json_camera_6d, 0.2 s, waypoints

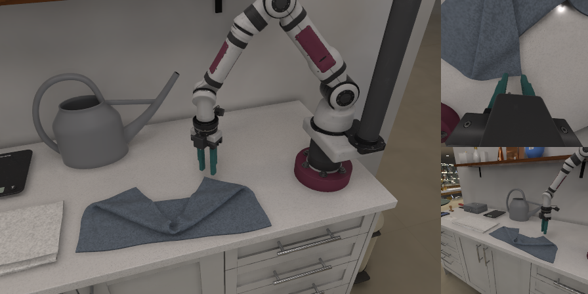R -38 64 1020, 1 81 59, -85 -31 44, 28. Camera 1628, -1 -80 -60
{"arm": {"position": [-0.038, 0.064, 1.020], "rotation": [-0.532, 0.505, -0.680, -0.847, -0.305, 0.435], "gripper": 0.028}}

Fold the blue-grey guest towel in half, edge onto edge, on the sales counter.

{"arm": {"position": [-0.037, 0.063, 1.022], "rotation": [-0.532, 0.511, -0.674, -0.846, -0.308, 0.434], "gripper": 0.028}}
